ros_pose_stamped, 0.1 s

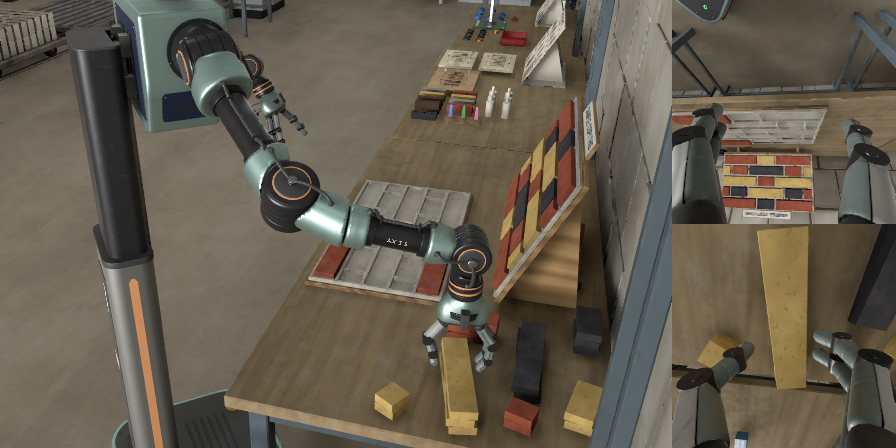R 380 -674 951, 0 0 -100, 87 -49 0, 65, tips 0 -42 146, 12 40 147, -12 40 146. L 422 270 1033, 36 -40 -85, 74 67 0, 126, tips 0 75 145, 12 -74 147, -12 -74 147. Base. Camera -251 -1508 1791, 37 80 -48, 91 -41 0
right_pose: {position: {x: 0.3796, y: -0.6743, z: 0.9507}, orientation: {x: 0.862, y: 0.507, z: 0.000, w: 0.001}}
right_gripper: {position: 0.0654}
right_thumb: {thumb_x: 0.0000, thumb_y: -0.0420, thumb_z: 0.1458}
right_index: {index_x: 0.0115, index_y: 0.0405, index_z: 0.1466}
right_middle: {middle_x: -0.0115, middle_y: 0.0404, middle_z: 0.1465}
left_pose: {position: {x: 0.4217, y: 0.2701, z: 1.0333}, orientation: {x: 0.390, y: 0.878, z: -0.113, w: 0.252}}
left_gripper: {position: 0.1261}
left_thumb: {thumb_x: 0.0000, thumb_y: 0.0751, thumb_z: 0.1454}
left_index: {index_x: 0.0115, index_y: -0.0741, index_z: 0.1465}
left_middle: {middle_x: -0.0115, middle_y: -0.0741, middle_z: 0.1465}
base: {forward: 0.0000, left: 0.0000, turn_left: 0.000}

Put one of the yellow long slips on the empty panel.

right_pose: {position: {x: 0.3871, y: -0.6697, z: 0.9370}, orientation: {x: 0.860, y: 0.511, z: 0.000, w: 0.001}}
right_gripper: {position: 0.0659}
right_thumb: {thumb_x: 0.0000, thumb_y: -0.0423, thumb_z: 0.1458}
right_index: {index_x: 0.0115, index_y: 0.0408, index_z: 0.1466}
right_middle: {middle_x: -0.0115, middle_y: 0.0408, middle_z: 0.1465}
left_pose: {position: {x: 0.4219, y: 0.2698, z: 1.0334}, orientation: {x: 0.390, y: 0.878, z: -0.113, w: 0.252}}
